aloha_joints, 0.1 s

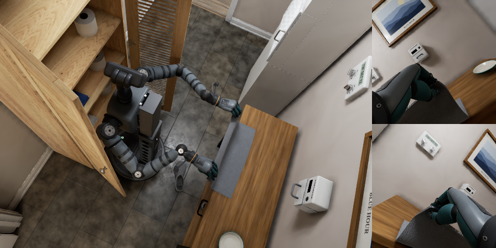R joints -61 50 -130 94 -9 -42 -59, -538 -272 978, -75 -1 -66, -66 -1 75, 0, tips 16 38 125, 23 50 126, 3 50 125, -12 47 122, -28 48 110. L joints -60 23 -131 92 11 -66 -60, -539 151 976, -74 11 -67, 66 -11 -74, 0, tips 16 -37 125, 23 -52 126, 4 -49 125, -13 -47 121, -28 -49 109. Torso joints 603. Camera -346 549 2402, 4 -39 -92, -91 -39 13
[-1.051, 0.404, -2.280, 1.605, 0.200, -1.160, -1.047, 0.00, 0.016, -0.037, 0.125, 0.023, -0.052, 0.126, 0.004, -0.049, 0.125, -0.013, -0.047, 0.121, -0.028, -0.049, 0.109, -1.059, 0.866, -2.260, 1.649, -0.162, -0.732, -1.023, 0.00, 0.016, 0.038, 0.125, 0.023, 0.050, 0.126, 0.003, 0.050, 0.125, -0.012, 0.047, 0.122, -0.028, 0.048, 0.110, 0.603]

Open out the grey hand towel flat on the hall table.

[-1.013, 0.403, -2.264, 1.544, 0.224, -1.080, -1.082, 0.00, 0.017, -0.056, 0.118, 0.020, -0.040, 0.122, 0.005, -0.044, 0.123, -0.013, -0.048, 0.121, -0.028, -0.050, 0.109, -1.013, 0.830, -2.252, 1.580, -0.101, -0.678, -1.047, 0.00, 0.017, 0.058, 0.117, 0.020, 0.038, 0.121, 0.004, 0.044, 0.123, -0.012, 0.047, 0.122, -0.027, 0.049, 0.110, 0.603]
